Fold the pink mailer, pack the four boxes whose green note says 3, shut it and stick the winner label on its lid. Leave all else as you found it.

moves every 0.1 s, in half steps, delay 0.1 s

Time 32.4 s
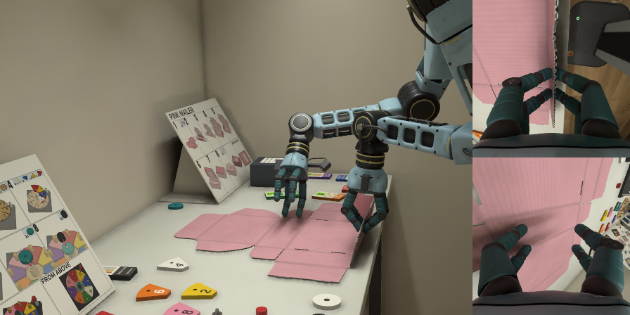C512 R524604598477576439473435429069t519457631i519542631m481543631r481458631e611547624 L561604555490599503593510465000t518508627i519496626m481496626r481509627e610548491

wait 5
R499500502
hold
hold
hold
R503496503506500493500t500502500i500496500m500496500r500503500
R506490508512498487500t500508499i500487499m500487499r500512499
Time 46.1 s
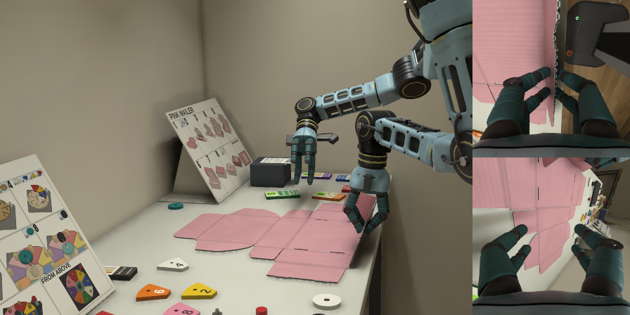C512 R536589633481560422486420441069t519457631i519542631m481542631r481457631e614532648 L563604555491600503594510466000t518507630i519493630m481493630r481508630e597551482

Li500531477m500531477r500469477
Li500530478m500530478
R503500497 Lt500480487
R503512497 L501496496502500499500
R502528499 L500492494507500498500
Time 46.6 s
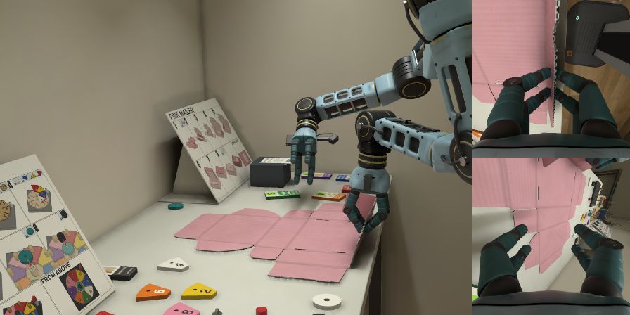C512 R536590633481560422486420441069t519457631i519542631m481542631r481457631e614532648 L563604555490599503594510466000t518507629i519494629m481494629r481507629e597551482

R501552498 L498486491509500496500
R499566498 L498482491512500495500
R499566498 L496482491514500494500
R501554498 L497482489514500494500
R501532498 L497484489514500496500
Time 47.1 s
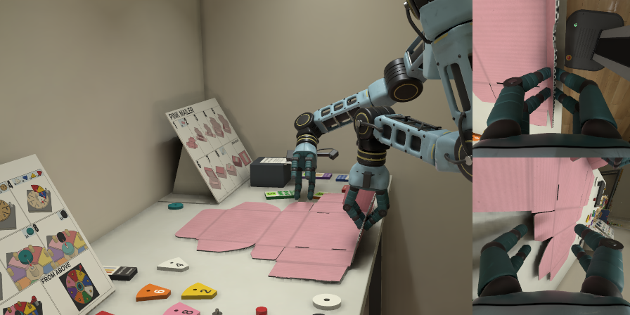C512 R536601633481559422487420442069t519457631i519542631m481542631r481457631e607533643 L562601554494599510594510467000t518507629i519494629m481494629r481507629e598550479

R501516498 L500486492511500497500
R501506498
L501496498
L501498498
hold
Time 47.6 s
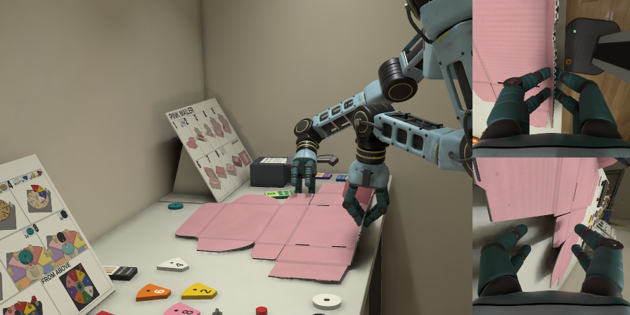C512 R536605633481560422486420441069t519457631i519542631m481542631r481457631e603533641 L562599553495599516594510468000t518507629i519494629m481494629r481507629e599549475

hold
hold
hold
R501496496
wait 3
R498498487
